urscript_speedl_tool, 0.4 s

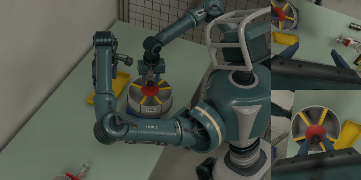R 76 1235 1285, 0 100 0, -99 0 -13, 43. L -96 1043 1068, 0 100 0, -40 0 -92, 110. Base. Camera 1390, 1 71 71, 100 -1 0

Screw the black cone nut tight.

speedl(in_tool([0.000, 0.000, -0.033, 0.00, 0.00, 0.00]), a=5) # right
rq_move(61) # right
speedl(in_tool([0.000, 0.000, 0.000, 0.00, 0.00, 0.00]), a=5) # left
rq_move(0) # left
set_base([0.000, 0.000, 0.000])
